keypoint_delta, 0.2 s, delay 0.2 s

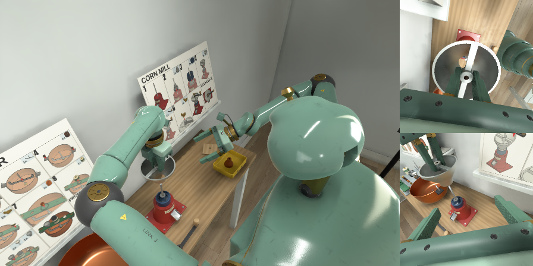R 4 657 652, -87 47 -18, -20 0 98, 109. L -144 639 552, 0 100 0, 83 0 -56, 22. Base. Camera 954, 0 66 75, 100 0 0

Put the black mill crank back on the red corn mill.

R500500500 L501518500480501512517501487 B500500500
